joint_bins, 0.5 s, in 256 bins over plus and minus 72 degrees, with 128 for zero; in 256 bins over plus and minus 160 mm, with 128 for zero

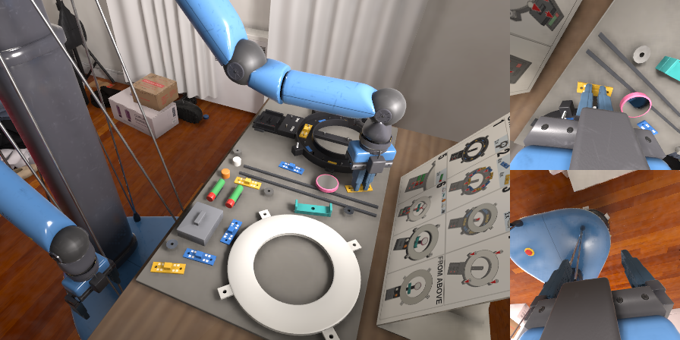R joints -2 -34 86 0 -52 2, 136 -214 553, 0 0 -100, 0 -100 0, 94. L joints 4 32 60 0 -92 -59, 622 250 789, 0 0 -100, -82 -57 0, 13. Torso joints 659. Base. Camera 658 -408 1393, -32 65 -69, 88 47 3

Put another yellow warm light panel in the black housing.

128 128 128 128 128 128 255 129 126 140 128 118 121 0 128 128 128 128
